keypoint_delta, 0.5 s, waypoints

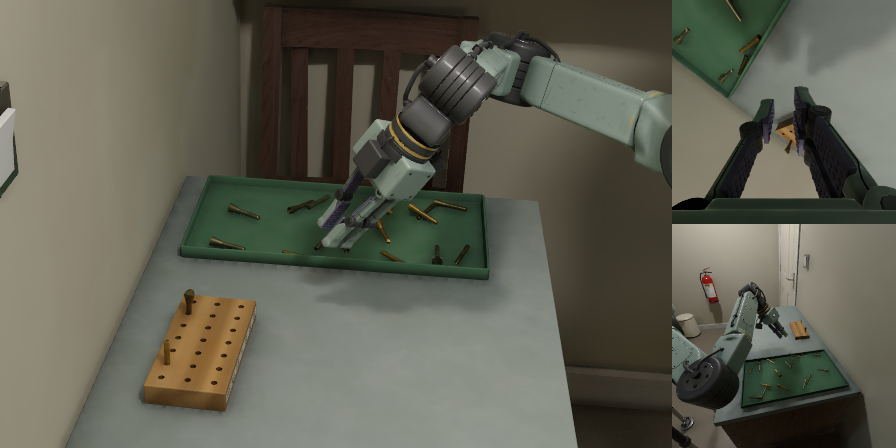R 27 687 1229, -53 84 11, 47 40 -78, 20. Base. Camera 790, 2 49 87, 100 -4 0

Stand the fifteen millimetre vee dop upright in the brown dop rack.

R531490539559534500527511484 B500500500
